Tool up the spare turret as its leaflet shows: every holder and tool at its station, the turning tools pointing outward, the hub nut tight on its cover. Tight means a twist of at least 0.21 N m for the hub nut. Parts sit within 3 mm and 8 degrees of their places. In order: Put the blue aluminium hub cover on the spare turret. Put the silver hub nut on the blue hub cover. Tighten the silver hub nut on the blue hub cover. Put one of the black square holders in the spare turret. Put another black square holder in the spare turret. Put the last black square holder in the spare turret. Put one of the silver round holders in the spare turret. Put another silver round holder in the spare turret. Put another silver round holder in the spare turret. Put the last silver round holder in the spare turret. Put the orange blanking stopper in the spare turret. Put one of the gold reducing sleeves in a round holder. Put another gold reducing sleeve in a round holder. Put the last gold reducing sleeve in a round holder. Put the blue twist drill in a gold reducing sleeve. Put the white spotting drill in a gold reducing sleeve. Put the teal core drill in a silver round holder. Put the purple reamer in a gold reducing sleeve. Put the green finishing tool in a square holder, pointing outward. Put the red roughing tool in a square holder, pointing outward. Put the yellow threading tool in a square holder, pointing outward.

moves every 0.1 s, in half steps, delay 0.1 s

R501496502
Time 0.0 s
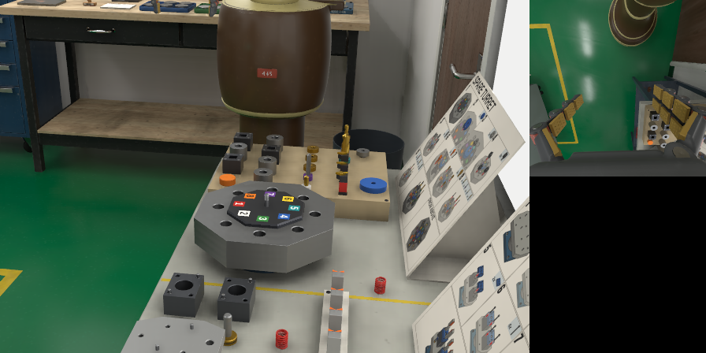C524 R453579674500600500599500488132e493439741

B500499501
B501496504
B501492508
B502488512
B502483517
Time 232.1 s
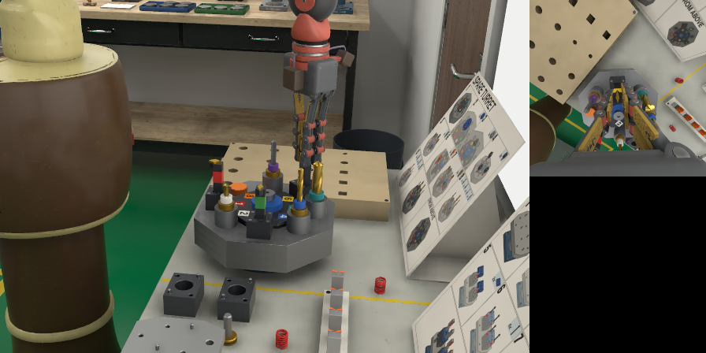C524 R525613523500600500561500421015e458467554

hold
R498508501
R498520501
R498522501
R498516501499500498510
R497506502499500498508
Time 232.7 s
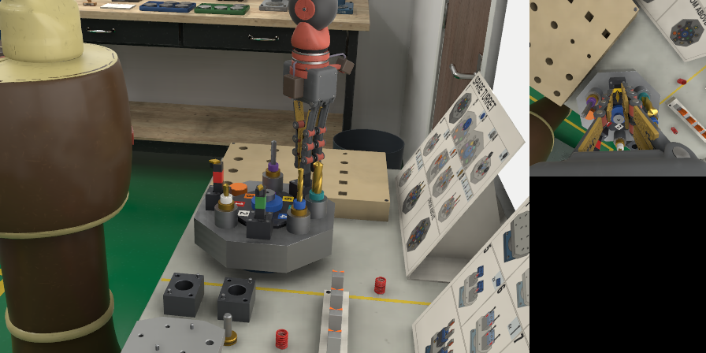C524 R525617523500600500561500421015e461470553

hold
hold
hold
hold
R496494501
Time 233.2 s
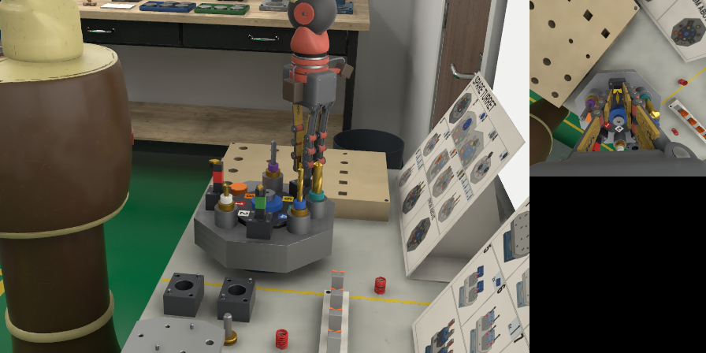C524 R525618523501600500561499421024e461470553

R496480501
R497462502
R498438501
R496420501500500500540
R493410497500500500540
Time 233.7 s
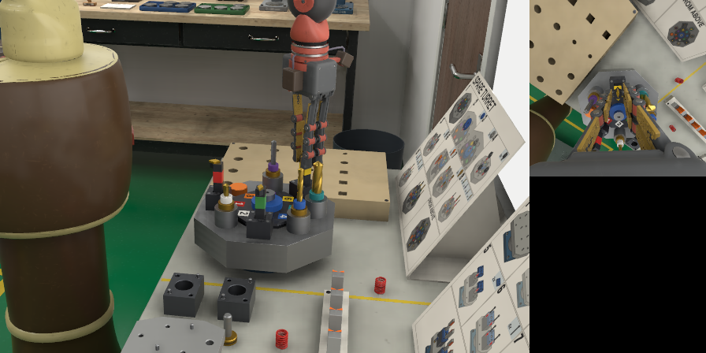C524 R525611523501600500561499421023e458466554

R487414495501500502540
R473430482501500502540
R458450471501500502540
R441474458501500502540
R435488453500500500540
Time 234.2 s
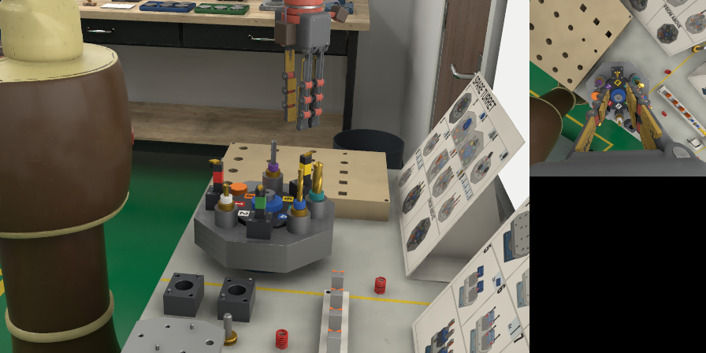C524 R519592520501600500561499421039e447455556

R437498456500500500540
R449498465500500500540
R466498480498500501540
R484496491498500501540
R492496499498500501540
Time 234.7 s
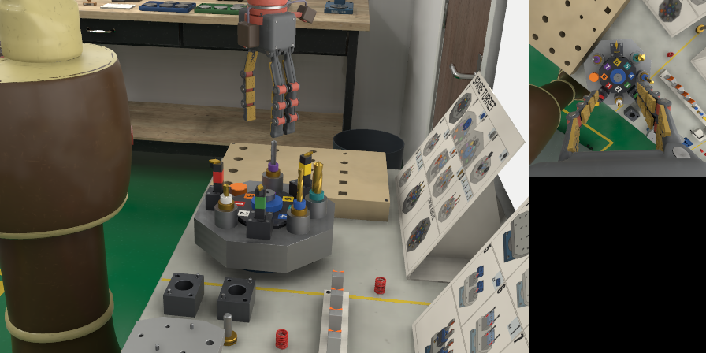C524 R506591509502600500561499420084e439453552

R496496501500500500539
R496496501500500500500
hold
hold
hold
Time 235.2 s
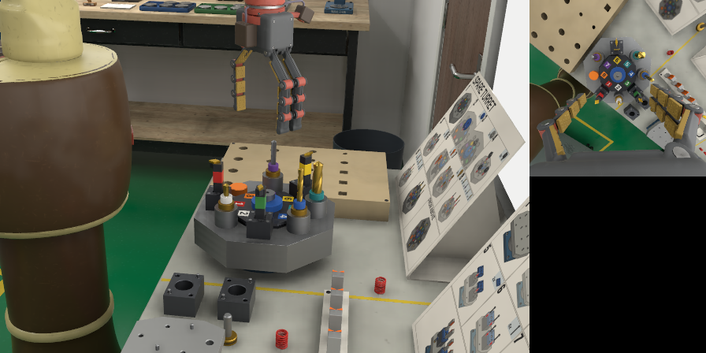C524 R505591509501600500561499420127e439452552

hold
hold
hold
hold
hold
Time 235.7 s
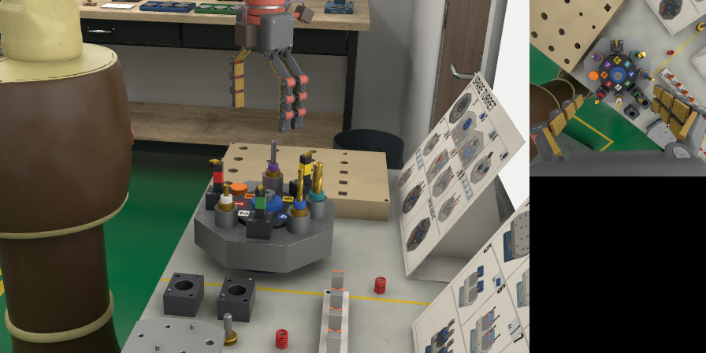C524 R505591509501600500561499421132e439452552

hold
hold
hold
hold
hold
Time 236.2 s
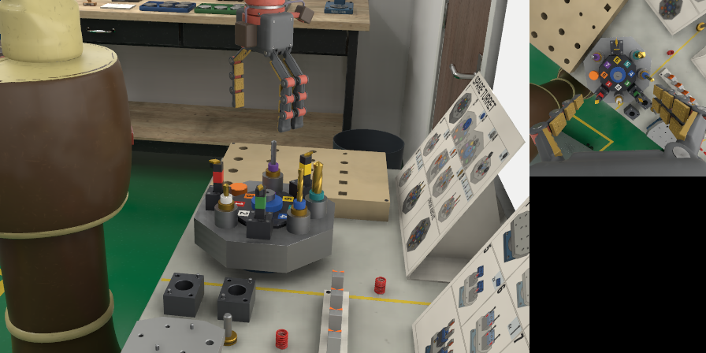C524 R505591509501600500561499420132e439452552

done
